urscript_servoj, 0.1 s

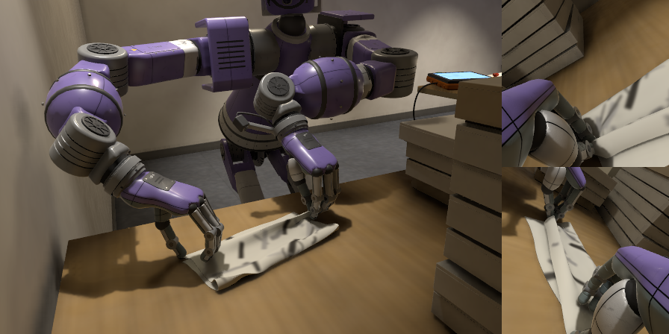R joints -50 112 69 67 149 -60 -85, 568 -383 20, 9 17 -98, 47 86 19, 32, tips 14 23 124, 21 70 125, 4 70 125, -13 70 121. L joints 119 -10 -93 80 41 -98 103, 541 -165 24, 9 2 -100, -96 -25 -9, 0, tips 15 -47 121, 21 -56 126, 5 -48 123, -13 -48 122. Torso joints 244. Camera 1079 -459 331, -89 30 -34, 34 94 -6
servoj([-0.8695, 1.9477, 1.2040, 1.1761, 2.5962, -1.0435, -1.4858]) # right
rq_move(170) # right
set_thumb([0.014, 0.023, 0.124]) # right
set_index([0.021, 0.070, 0.125]) # right
set_middle([0.004, 0.070, 0.125]) # right
set_ring([-0.013, 0.070, 0.121]) # right
servoj([2.0684, -0.1810, -1.6146, 1.4015, 0.7127, -1.7163, 1.8035]) # left
rq_move(255) # left
set_thumb([0.015, -0.047, 0.121]) # left
set_index([0.021, -0.056, 0.126]) # left
set_middle([0.005, -0.048, 0.123]) # left
set_ring([-0.013, -0.048, 0.122]) # left
set_torso([0.244])

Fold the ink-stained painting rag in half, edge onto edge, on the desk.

servoj([-0.8691, 1.9427, 1.2008, 1.1998, 2.5919, -1.0259, -1.4778]) # right
rq_move(161) # right
set_thumb([0.013, 0.020, 0.125]) # right
set_index([0.021, 0.071, 0.125]) # right
servoj([2.0919, -0.1855, -1.6547, 1.4543, 0.6463, -1.7657, 1.8483]) # left
set_thumb([0.020, -0.076, 0.103]) # left
set_index([0.019, -0.030, 0.113]) # left
set_middle([0.005, -0.042, 0.119]) # left
